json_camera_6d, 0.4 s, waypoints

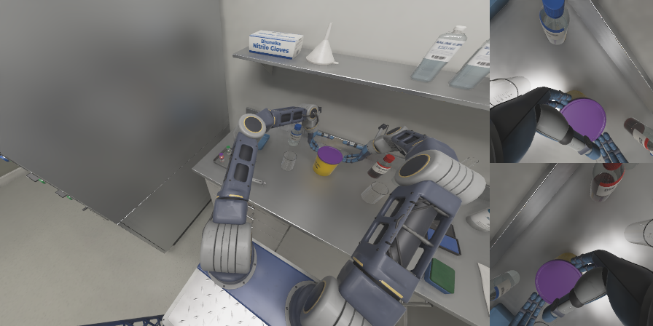R 497 -62 807, -69 -20 70, 40 70 59, 81, tips 13 -11 103, 18 89 104, 3 90 105, -11 90 102. L 409 -104 844, 87 48 11, 32 -39 -86, 81, tips 13 11 103, 18 -89 104, 4 -90 105, -10 -90 102. Camera 744, 0 -65 -76
{"right": {"position": [0.497, -0.062, 0.807], "rotation": [0.604, -0.690, 0.400, 0.403, 0.697, 0.594], "gripper": 0.081, "thumb": [0.013, -0.011, 0.103], "index": [0.018, 0.089, 0.104], "middle": [0.003, 0.090, 0.105], "ring": [-0.011, 0.090, 0.102]}, "left": {"position": [0.409, -0.104, 0.844], "rotation": [0.369, -0.786, 0.496, 0.325, -0.392, -0.861], "gripper": 0.081, "thumb": [0.013, 0.011, 0.103], "index": [0.018, -0.089, 0.104], "middle": [0.004, -0.090, 0.105], "ring": [-0.010, -0.090, 0.102]}}

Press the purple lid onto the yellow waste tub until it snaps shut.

{"right": {"position": [0.493, -0.060, 0.814], "rotation": [0.605, -0.688, 0.402, 0.390, 0.696, 0.603], "gripper": 0.081, "thumb": [0.013, -0.010, 0.103], "index": [0.018, 0.089, 0.104], "middle": [0.003, 0.082, 0.107], "ring": [-0.011, 0.090, 0.102]}, "left": {"position": [0.412, -0.098, 0.848], "rotation": [0.368, -0.784, 0.499, 0.313, -0.401, -0.861], "gripper": 0.081, "thumb": [0.013, 0.011, 0.103], "index": [0.018, -0.090, 0.104], "middle": [0.003, -0.083, 0.107], "ring": [-0.011, -0.089, 0.102]}}
